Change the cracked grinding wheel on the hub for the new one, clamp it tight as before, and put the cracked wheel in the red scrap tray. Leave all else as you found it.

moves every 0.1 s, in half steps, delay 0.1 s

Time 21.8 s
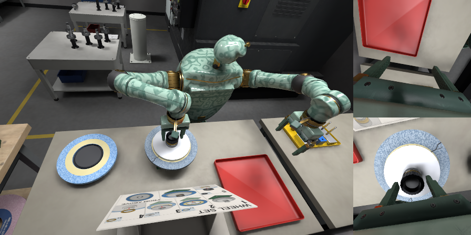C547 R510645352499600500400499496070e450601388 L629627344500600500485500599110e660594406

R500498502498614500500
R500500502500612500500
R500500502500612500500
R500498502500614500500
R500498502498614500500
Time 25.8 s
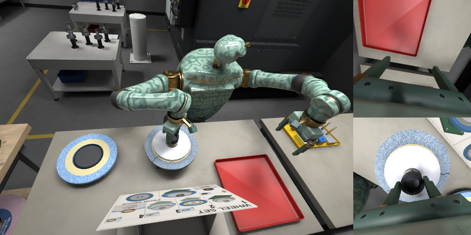C547 R511644352500600500471500404057e451618381 L629627344500600500485500599110e660594406

R498500500500386500500
R498500498500386500500
R498500498500388500500
R498500496500388500500
R498500496500386500500
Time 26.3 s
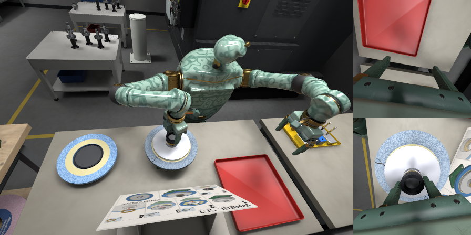C547 R511644352500600500570500429057e450614383 L629627344500600500485500599110e660594406

R498498496500386500500
R500498496500388500500
R500498494498388500500
R500498494498386500500
R502498494498386498500
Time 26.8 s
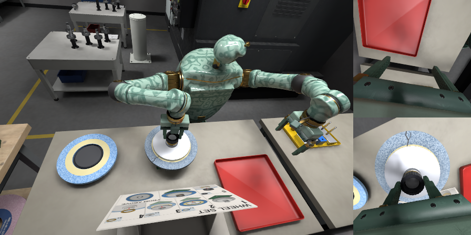C547 R510644352500600501596500528057e449610384 L629627344500600500485500599110e660594406

R502498496498388498500
R502498496500388498500
R504498496500386498500
R504498496500386498500
R504498498500388498500
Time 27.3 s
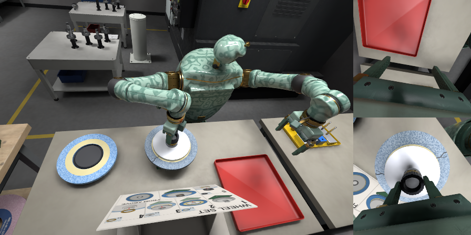C547 R510644352499600500521500598057e449607386 L629627344500600500485500599110e660594406

R504498498502388498500
R504498498502386498500
R504498500502386498500
R504498500502386498500
R504498500502388500500
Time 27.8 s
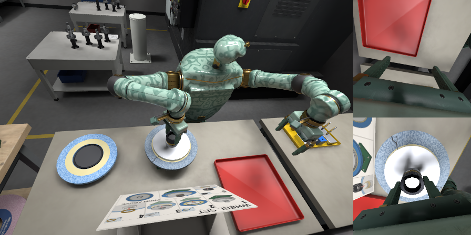C547 R510644352500600499424500565057e449605387 L629627344500600500485500599110e660594406

R504498500502394500500e504484504
R502498500502414500500
R502498502502434500500
R502498502502442500500
R502498500500452500500e506472510
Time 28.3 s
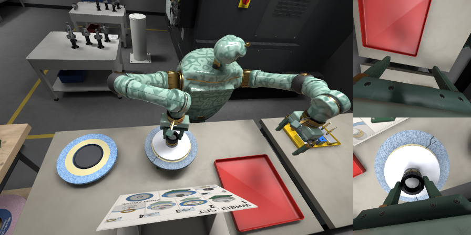C547 R510644352500600500401500489057e449603388 L629627344500600500485500599110e660594406

R500498500500474500500
hold
hold
hold
R500498500500500500513
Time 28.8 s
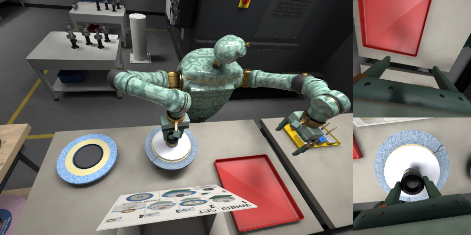C547 R510644352500600500404500472057e450600389 L629627344500600500485500599110e660594406

hold
hold
hold
R500500502500518500500
R500500502500562502500
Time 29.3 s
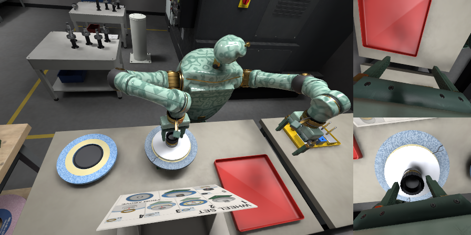C547 R510644351500600500404500473070e450600389 L629627344500600500485500599110e660594406

R500500502500598502500
R500498502500610500500
R500498502498612500500e498504500
R500500502498614500500
R502500502500614500500
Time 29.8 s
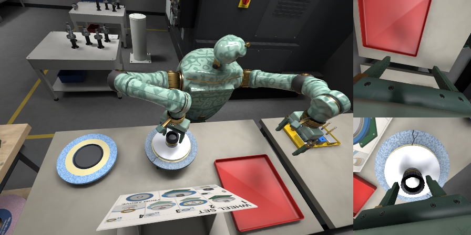C547 R510644352500600500421500562070e450601388 L629627344500600500485500599110e660594406

R500498502500612500500
R500498500500612500500
R500500500498614500500e500504498
R500500502500614500500
R500498502500612500500
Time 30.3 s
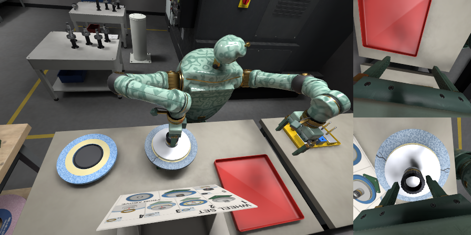C547 R511644351500600500517500599070e449603387 L629627344500600500485500599110e660594406

R500498502500612502500
R500500502498612502500
R500500502498614500500
R500500500500614500500
R500498500500612500500e500504498
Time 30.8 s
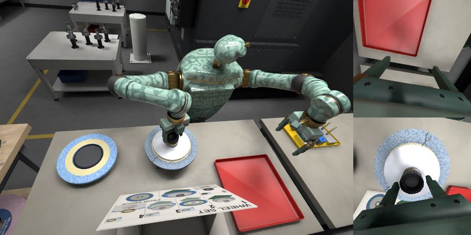C547 R511644352500600500595500532070e449606386 L629627344500600500485500599110e660594406

R500498502500612502500
R500498502500614502500
R500500502498614500500
R500500502498612500500
R500500502500612500500
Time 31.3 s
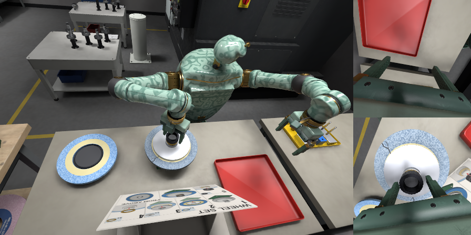C547 R510644352500600500573499432070e449609385 L629627344500600500485500599110e660594406

R500498502500612500500
R500500500500612502500e502504496
R500500500500614500500
R500498502500614500500
R500498502500612500500
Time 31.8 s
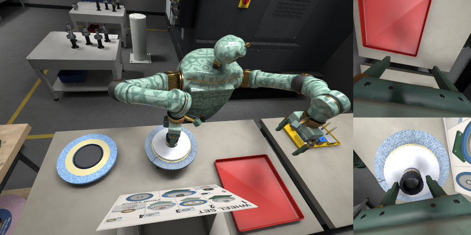C547 R511644351500600500475500403070e450611384 L629627344500600500485500599110e660594406

R500500502500612500500
R500500502500604500500
R500500500500584502500
R500498500500568502500
R500498502500562500460
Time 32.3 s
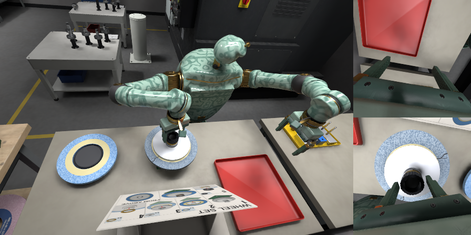C547 R510644351499600500408499462070e451617381 L629627344500600500485500599110e660594406

R500502502500546498460
R502502502500520498460
R502502502500502498490
R502502502500498500490
R502502502500468500490
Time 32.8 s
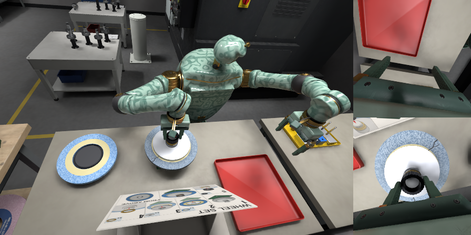C547 R510644351500600500401500488057e453624378 L629627344500600500485500599110e660594406

R502502502502422500500e492480510
R500500502502394500500
R500500502502384500500
R500500502502384500500
R500500502500386498500
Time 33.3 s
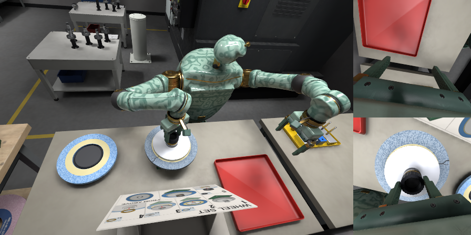C547 R511644352499600500440500420057e451618380 L629627344500600500485500599110e660594406

R498500500500386498500
R498500500502386500500
R498500500502388500500
R498500498500388500500
R498500498500388500500
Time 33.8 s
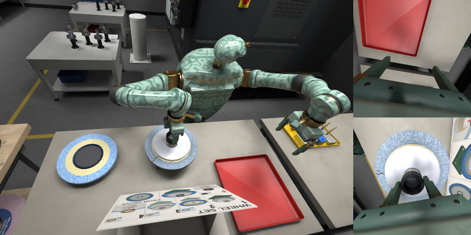C547 R511644352500600500542500409057e450614383 L629627344500600500485500599110e660594406

R498500496500388500500
R498500496500388500500
R500500496500386500500
R500500496500386500500
R500500494500386500500
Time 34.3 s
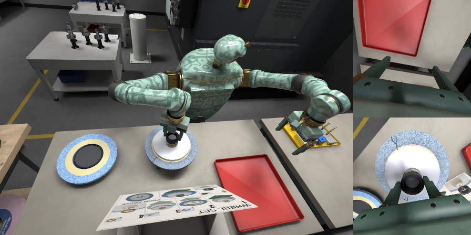C547 R510644352500600500600500494057e449611384 L629627344500600500485500599110e660594406

R502500494498388500500
R502500494498388498500
R502500496500386498500
R504500496500386498500
R504500496500386498500
